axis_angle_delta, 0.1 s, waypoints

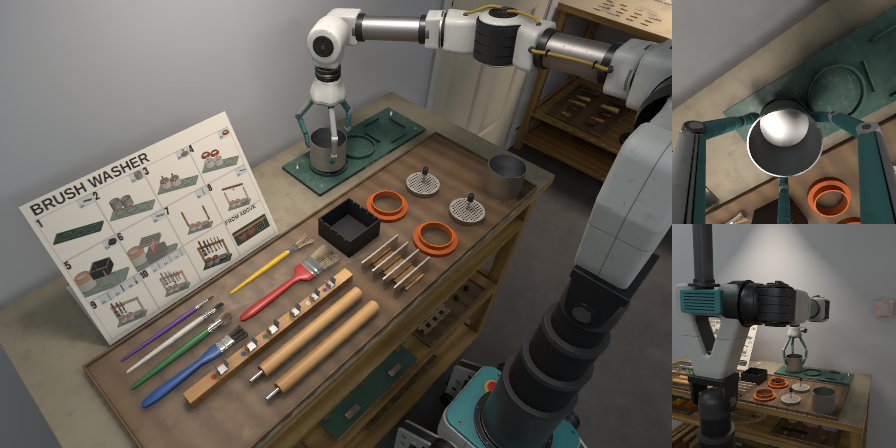R 708 -24 67, 0 0 -100, -88 -47 0, 87, tips 0 -48 199, 43 25 199, -44 25 199. Base. Camera -28 704 851, 48 -50 -72, -71 -71 2

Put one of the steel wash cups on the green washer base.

position: 0.0 0.0 -1.2; rotation: -0.27 -0.96 0.08 0.3; gripper: 7.2; thumb: 0.0 1.6 -0.2; index: -2.7 -1.3 -0.4; middle: 2.7 -1.3 -0.4
base: 0.0 0.0 0.0
